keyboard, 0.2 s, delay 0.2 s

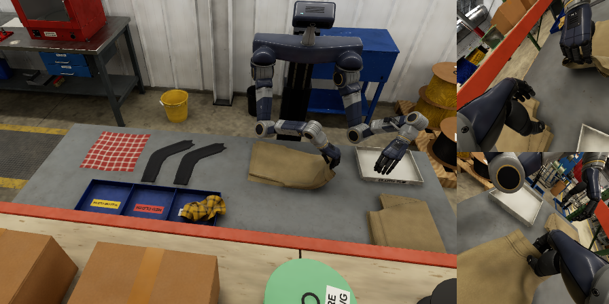R 470 1068 1009, 0 100 0, 99 0 -15, 0, tips 19 47 120, 22 63 127, 3 58 125, -13 53 122, -27 54 109. L 675 1001 922, -10 99 -9, 74 13 66, 60, tips 15 -9 124, 21 -84 125, 4 -84 125, -13 -84 122, -28 -87 109. Base. Camera 1183, -1 70 71, 100 2 0

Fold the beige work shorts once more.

R> a16 r16 w2 l1 thumb 0 1 -1 index 0 -1 -1 middle 0 -1 0
